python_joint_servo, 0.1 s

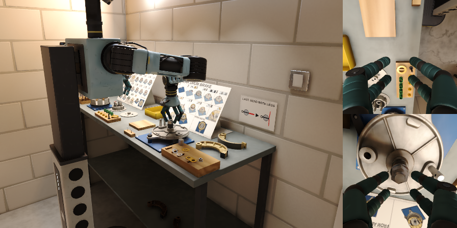R joints 82 22 -103 99 75 -73 -30, 430 -20 105, 8 3 -100, -35 94 0, 37, tips 18 -26 131, 19 27 131, -19 26 131, -19 -26 131. L joints 82 99 -89 140 -95 85 -137, 303 335 200, 0 0 -100, -100 -2 0, 32, tips 19 24 131, 19 -24 131, -19 -24 131, -19 23 131. Torso joints 812. Base. Camera -319 -1090 527, 55 79 -29, 82 -57 0
right.servo_j([1.425, 0.375, -1.796, 1.730, 1.309, -1.279, -0.516])
right.gripper.move(0.037)
right.move_thumb(0.018, -0.026, 0.131)
right.move_index(0.019, 0.027, 0.131)
right.move_middle(-0.019, 0.026, 0.131)
right.move_ring(-0.019, -0.026, 0.131)
left.servo_j([1.432, 1.729, -1.557, 2.444, -1.653, 1.480, -2.397])
left.gripper.move(0.032)
left.move_thumb(0.019, 0.024, 0.131)
left.move_index(0.019, -0.024, 0.131)
left.move_middle(-0.019, -0.024, 0.131)
left.move_ring(-0.019, 0.023, 0.131)
torso.move(0.812)
base.move(0.000, 0.000, 0.000)

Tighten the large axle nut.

right.servo_j([1.455, 0.371, -1.825, 1.729, 1.383, -1.219, -1.225])
right.gripper.move(0.036)
right.move_ring(-0.019, -0.026, 0.130)
left.servo_j([1.433, 1.729, -1.556, 2.445, -1.651, 1.481, -2.397])
left.move_thumb(0.018, 0.024, 0.131)
left.move_ring(-0.019, 0.024, 0.131)
